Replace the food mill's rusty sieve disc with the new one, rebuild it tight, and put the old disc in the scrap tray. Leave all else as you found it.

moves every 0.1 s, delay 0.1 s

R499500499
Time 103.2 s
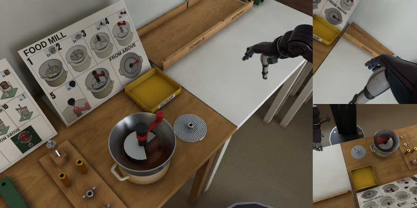C552 R581653411499600500454500589081t513490603i518589604m503590605r489590602l476588586e651625361

hold
Ri501500500r500491501l500498501
Rm501500500r500464495l502480506
Ri502500500m502500500r502447473l505455497
Rr502458456l506449473
Rr502481463l503469461
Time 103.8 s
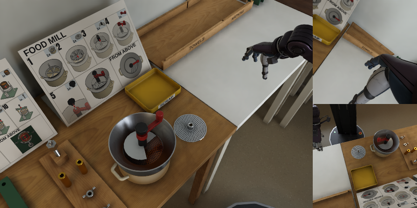C552 R580653411499600500454500589081t513490603i519589604m504590605r489552595l478564591e651625361

Rl501491471
Rl500500487
Rr500501496l501500495
Re506495510
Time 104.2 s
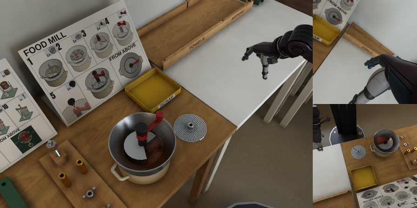C552 R580653411499600500454500589081t513489603i520589604m505590605r491533558l482533553e651625361

R499499499r500500498e514487526
Re519479537
Re517474539
Re514471538
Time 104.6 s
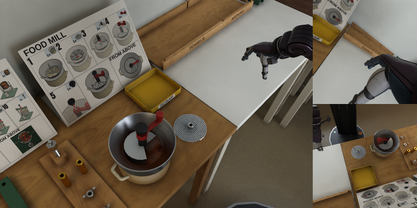C552 R580653411499600500454499589081t513489603i520589604m505590605r492533556l482533550e655620369

R499500499e510469537
Re506468535
Re503467533
Re500466531
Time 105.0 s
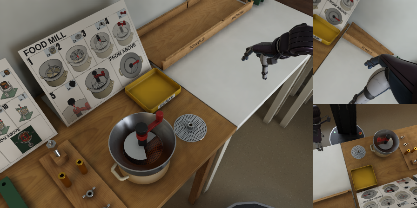C552 R580653411499600500454499589081t513489603i520589604m505590605r492533556l482532550e659606387

Re497465529
Re494465526
Re490464524
Re488464521
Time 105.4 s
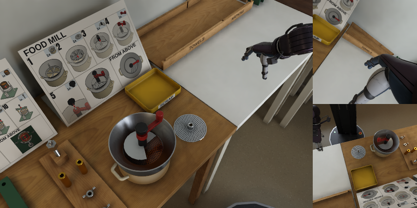C552 R580653411499600500454499589081t513489603i520589604m505590605r492533556l482532550e658595395

Re485463519
Re482463517
Re478463515
Re474463512
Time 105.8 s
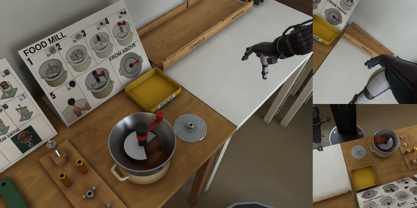C552 R580653411499600500454499589081t513489603i520589604m505590605r492533556l482532550e652581402

Re471463509
Re469463506
Re467463503
Rt500501500i500499500m500499500e464465499
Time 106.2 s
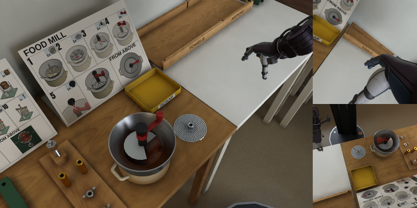C552 R580653411499600500454499589081t513489603i520589604m505590605r492533556l482532550e641567406

R499493497500504499500t500512501i500487501m500488500e469469497
R497482494500509499500t500509501e479475497
R495474491500513500500t500507501i500494500m500490500
R494471490500514500500t500505500i500497500
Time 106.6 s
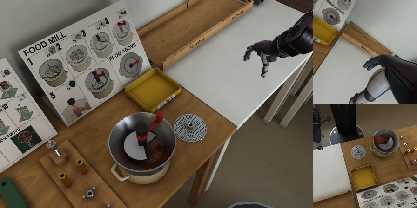C552 R580649410499600500461500592067t513499604i520577605m505579605r492533556l482532550e629553405

R494471491500514499500t500512501i500495501m500496500r500501499l500500499e488480496
R493472492500514499500t500503500i500498500m500499500r500501500l500501500
R493472492500515500500t500510500i500494500m500494499r500500499l500500499
R494472492500515500500t500497500i500502500m500501500r500500501l500500501
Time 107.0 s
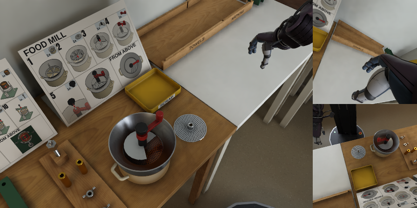C552 R578639407499600500478500597056t513506605i520574606m505575605r492534555l482533550e626547404

R496478493500511499500
Rt500494499
Rm500501500
hold
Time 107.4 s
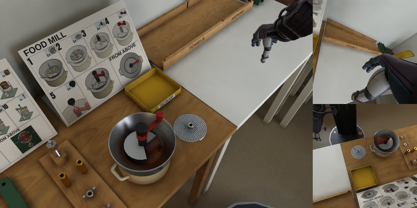C552 R577631405499600500493500600059t513504605i520575606m505576605r492534556l482533550e624543403

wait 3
R499499498
R499499497
hold
hold
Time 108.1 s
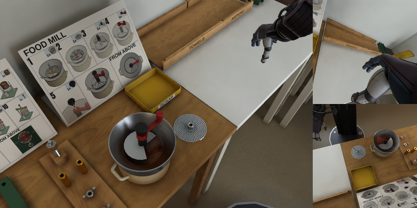C552 R577631405500600500492500600060t513503604i520576606m505576605r492534556l482533550e624543403

hold
B500504504
B501514514
B502527527
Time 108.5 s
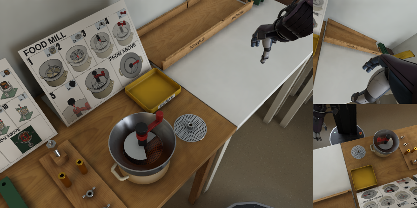C552 R574631403499600500491500600060t513503604i520576606m505576605r492534556l482533550e619543402

B503539540
B503549550
B502557558
B502560561
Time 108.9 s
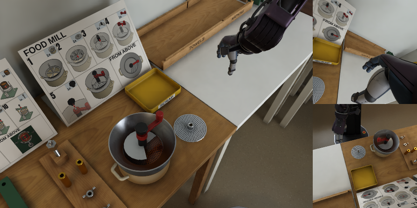C552 R544631389500600500478500598060t513503604i520576606m505576605r492534556l482533550e595543395

B502561562
B502559560
B502552553
B502543544
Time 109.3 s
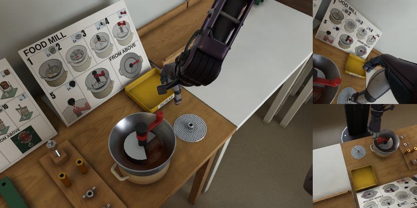C552 R501631358500600500459500591060t513503604i520576606m505576605r492534556l482533550e547543373

B502532533
B502520520
hold
hold
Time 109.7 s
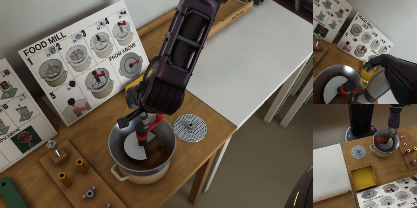C552 R488631345500600500453500588060t513503604i520576606m505576605r492534556l482533550e533543364

hold
hold
hold
hold
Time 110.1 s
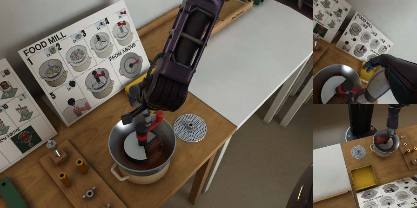C552 R489631347499600500453500588060t513503604i520576606m505576605r492534556l482533550e533543364

hold
hold
R501502500500507500500t500504500m500498500
R501505500500514500500t500505500i500498499m500495500
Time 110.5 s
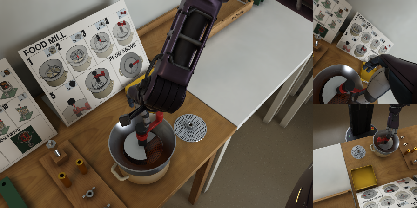C552 R489631347500600500454500589060t513503604i520576606m505576605r492534556l482533550e533543364

R500508498500517500500
R500508498500517500500i500497500
R500508499501517500500t500505500i500499500r500500499l500500499e490510491
R500507499501518500500t500501500i500497500e490507491
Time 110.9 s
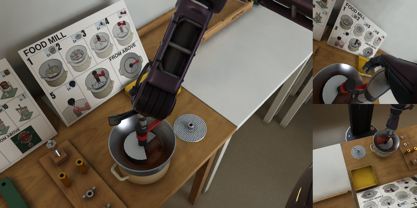C552 R489634347500600500475500597052t513508604i520573605m505571605r492534556l482533550e530547362

R500507499500518500500i500498500e489504489
R500507499500518500500l501500500e488503487
R500508500500517500500e489504488
R500507500500517500500e491504490
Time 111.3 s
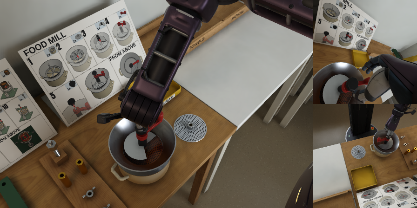C552 R489637347500600500500500600050t513509604i520571605m505571605r492534555l482533550e526549358

R500507499500518500500e491506490
R500508499501518500500e491506489
R500508499501517500500e492507490
R500508499500516500500e492506492
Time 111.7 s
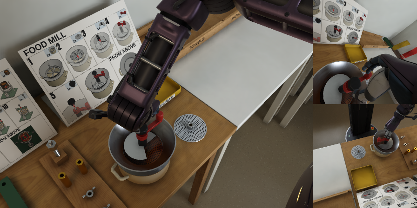C552 R490641347500600501527499596050t513508604i520571605m505571605r492534555l482533550e522552353

R501510499500511500500e495507494
R501513499
R501515499
R500514500
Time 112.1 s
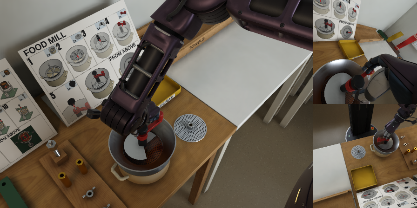C552 R490646347500600501536500593050t513508604i520571605m505571605r492534555l482533550e520556351

R500509499
hold
hold
hold
R501500499t500504500i500498500m500498500
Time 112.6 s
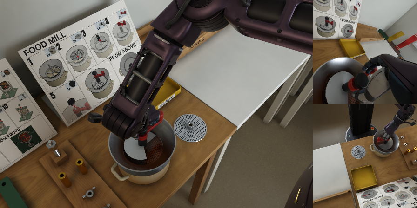C552 R490648347500600501536499593050t513508604i520571605m505571605r492534555l482533550e520558351

R501501499t501512499i500494500m500494499r500500499l500500499
Rt500511500i500490500m500490500r500500501l500500501
Rt500510500i500488500m500488500l500500501
Rt500504500i500498500m500499500r500500501
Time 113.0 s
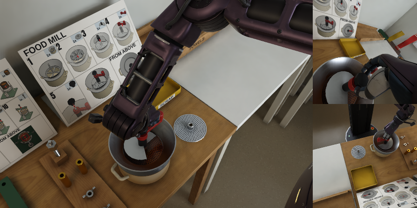C552 R490649347500600501536500593034t513516604i520563605m505563605r492534555l482533550e520558351

Rt501519495i499494498m500495497r500500498l500500498
Rt503533487i498487496m500488495
Rt504537483i498483495m499485494r500500497l501500498
Rt505538482i498481494m499484494l501500498
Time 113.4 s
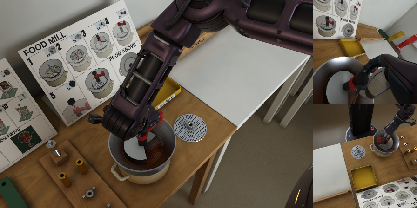C552 R489649347500600501536500593028t513520604i519560605m505560604r492534554l482533548e520558350

Rt505538482i498479493m499481493r500500498
Rr500500498l500500498
Rm500482493r500500498l500500498
Rt505537483i498481494m501484494r500500498
Rt504536484i498482494m501485494r500500498l500500498
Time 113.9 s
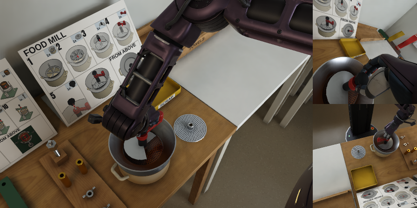C552 R490648347500600500536500593027t513520604i520559605m504559604r492534551l482533545e520558350

Rt504534485i498483495m500486495r500500498
R501500500500495500500t504533486i498484495r500501498l500501498
R501500500500487500500t504532487m500487495
R501501500500480500500t503532487
R501501500500478500500i499484496r500501499l500501500
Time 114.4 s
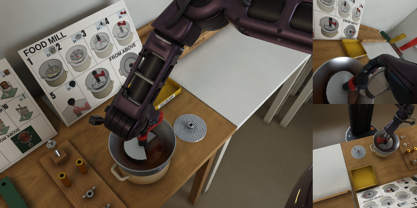C552 R490648347500600500529500596027t514520604i519560605m504559604r492534548l482534543e521557351

R500501500500477500500t499532487m500488496
R499501500500477500500e508499510
R499501500500476500500t494531488m501490497r499501499e513506516
R499501500500476500500e515507518
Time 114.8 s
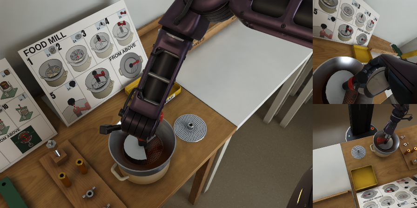C552 R490648347500600500495500600026t519520604i519561605m504558604r492535548l482535543e524556355

R499501500500476500500t493529489e516506518
R498501500500477500500t494528489i499484496e518510518
R499501500500481500500i499486496m500489496
Rt500527490i499488496e510506509
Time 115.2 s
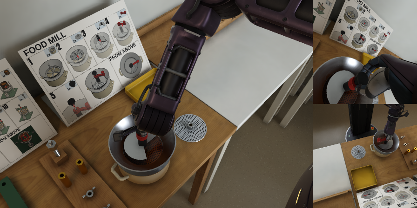C552 R489648347500600500465500594027t510520604i520559605m505560605r491536547l482535543e530558362

Rt502526491i498489497m500489496
Rt503526491i498489497
hold
R501501500500498500500t504528490i498488497m499488496
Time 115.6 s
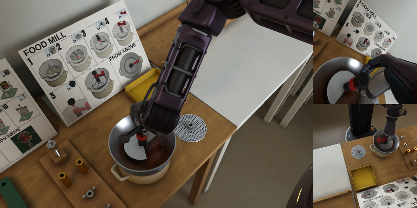C552 R489648347500600500459500591028t510520604i520559605m506560605r491536547l482535543e531559363

R500501500500486500500e511505509
R500501500500474500500t504529490i498487497m499487496
R501501500500466500500t505529489i498487496e526506520
R501501500500464500500e533510523
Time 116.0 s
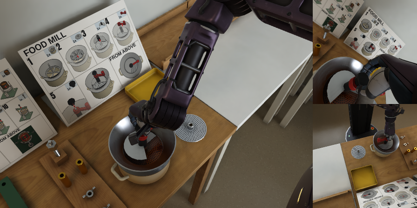C552 R489648347500600500440500580028t511520604i520559605m505560605r491536547l482535543e534560366

R500501500500464500500e537513523
R500501500499464500500t503530488i499485496m500487495e537512520
R500501499499464500500t503533487i499484496m500486495e535510517
R500500499500464500500e530508513
